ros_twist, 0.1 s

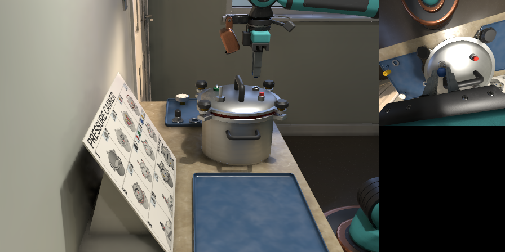R 514 -49 1094, 0 0 -100, 10 100 0, 20. Camera 820 1115 1439, -9 -91 -40, -100 9 0

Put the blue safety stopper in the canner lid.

twist: {linear: {x: -0.001, y: -0.004, z: -0.011}, angular: {x: 0.00, y: 0.00, z: 0.00}}
gripper: {position: 0.000}
